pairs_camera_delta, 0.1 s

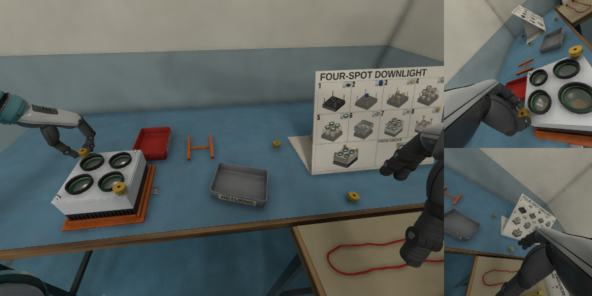R 208 64 211, 0 75 66, 46 -59 67, 96, tips 15 -12 123, 21 106 124, 4 106 125. L -372 4 481, 0 75 67, -74 45 -50, 15, tips 20 -31 124, 21 -64 126, 4 -58 124. Base. Camera 438, 0 -75 -66

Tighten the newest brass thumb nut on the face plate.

R: position x=+1 y=+0 z=+0 | L: grip=-14 thumb thumb_x=-12 thumb_y=-21 thumb_z=-8 index index_x=-1 index_y=+18 index_z=-7 middle middle_x=+1 middle_y=+3 middle_z=-2 | base forward=+0 left=+0 turn_left=+0.0
